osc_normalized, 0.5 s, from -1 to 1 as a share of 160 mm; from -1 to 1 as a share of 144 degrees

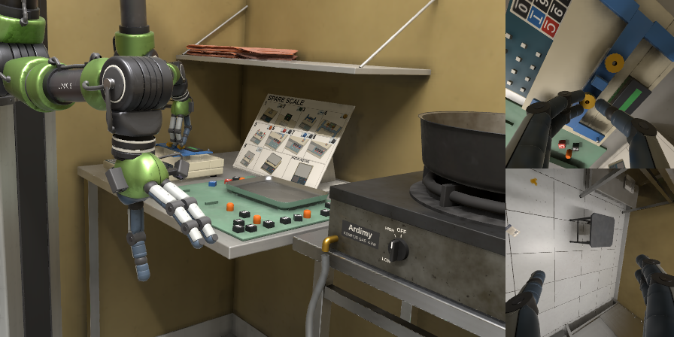R 336 -398 148, 48 -34 -81, 66 -47 58, 126, tips 0 -75 146, 12 74 147, -12 74 147. L 108 683 112, 0 0 -100, 28 96 0, 15, tips 0 16 145, 12 -15 146, -12 -16 146. Base. Camera 498 -1076 423, -8 97 -21, 99 9 5

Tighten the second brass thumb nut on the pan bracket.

[0.000, 0.000, 0.000, 0.000, 0.000, 0.000, -1.00, 0.000, 0.000, 0.000, 0.000, 0.000, 0.000, 0.000, 0.000, 0.000, 0.003, -0.012, -0.002, -0.001, -0.003, -0.400, 1.00, 0.000, -0.029, -0.011, 0.000, 0.022, -0.008, 0.000, 0.017, -0.006, 0.000, 0.000, 0.000]
